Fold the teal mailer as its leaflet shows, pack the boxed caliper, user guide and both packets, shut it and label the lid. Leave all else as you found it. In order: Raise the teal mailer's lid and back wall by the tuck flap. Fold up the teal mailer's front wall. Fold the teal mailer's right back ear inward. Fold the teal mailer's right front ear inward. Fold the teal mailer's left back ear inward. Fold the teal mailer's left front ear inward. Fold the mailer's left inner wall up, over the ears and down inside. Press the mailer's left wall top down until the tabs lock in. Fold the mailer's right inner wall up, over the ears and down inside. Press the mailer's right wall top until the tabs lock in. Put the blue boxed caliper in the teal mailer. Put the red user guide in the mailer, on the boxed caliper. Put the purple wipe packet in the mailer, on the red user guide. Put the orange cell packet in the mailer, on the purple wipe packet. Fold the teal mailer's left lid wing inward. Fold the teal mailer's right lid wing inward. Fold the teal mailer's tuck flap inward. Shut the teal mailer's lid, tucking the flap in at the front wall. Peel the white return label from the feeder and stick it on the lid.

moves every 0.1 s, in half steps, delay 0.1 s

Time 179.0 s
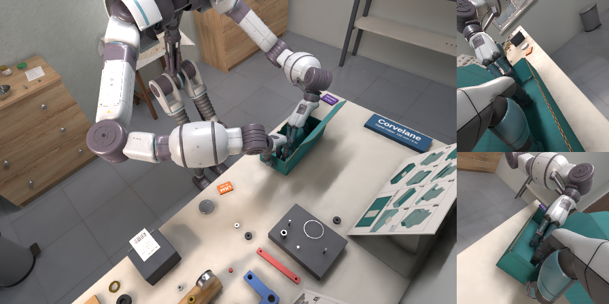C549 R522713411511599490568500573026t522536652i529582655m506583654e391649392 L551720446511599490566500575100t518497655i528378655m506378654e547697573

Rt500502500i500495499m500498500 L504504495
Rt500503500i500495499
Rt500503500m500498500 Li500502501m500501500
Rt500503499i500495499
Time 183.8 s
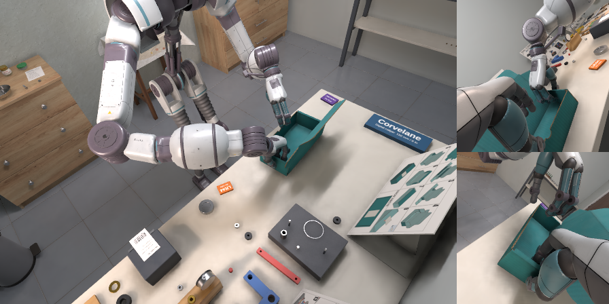C549 R522715410511599491568500573004t521545651i530569653m506571653e391650393 L530694450520594472483532593053t522478654i530405654m506405654e513717581

L462514484488466502500i500501500m499500500e434520492
L459518479488464502500t500492499i500504500m500502500e463510495
L459522474489464501500t500498500i500501500e476506493
L459522474489466501500t500496500i500503500e481504485
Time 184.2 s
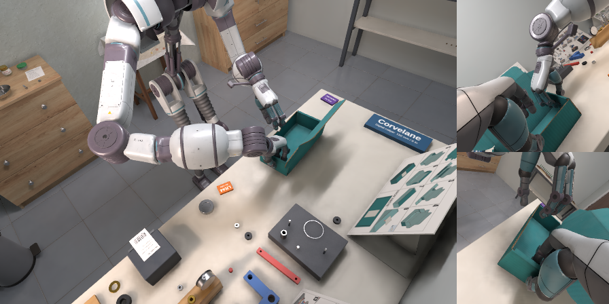C549 R522715410511599491568500573004t521545651i530569653m506571653e391650393 L522696446526591469458540582045t522474653i530409654m506408654e499722579

L459520474488466502500t500501500i500499500e480504479
L460520472488466502500e475506470
L458518459491472500500i500499500e493498454
L452520440496482500500e521490434
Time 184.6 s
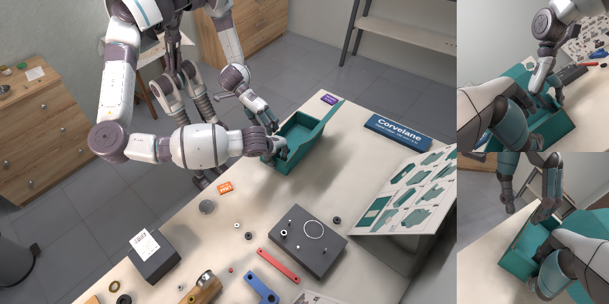C549 R522715410511599491568500573004t521545651i530569653m506571653e391650393 L514700440532589468439546565044t522474653i530409654m506409654e494723575

L454522423498490501500e513488423
L460530413e487492425
L473524428
Rt502515496i500490497m500497499 L488512465500502500500
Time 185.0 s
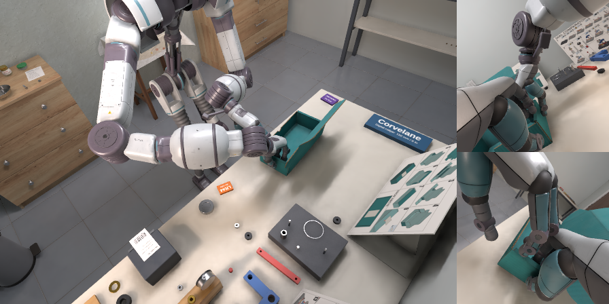C549 R522715410511599491568500573004t521545651i530569653m506571653e391650393 L504705424535589469435546560045t522474653i530409654m506409654e494721559

hold
hold
hold
hold
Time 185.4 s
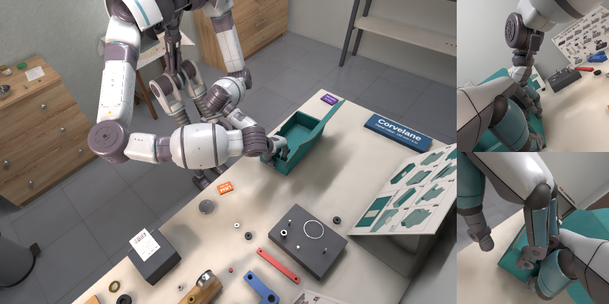C549 R523715411511599491568500573004t521545652i530569653m505570653e391650393 L504705422534588468435547560044t522474653i530409654m506410654e493720556

Lm499500500
hold
hold
L502506504500498500500
Rt502513496i500492497m501498499 L505508504497498499500
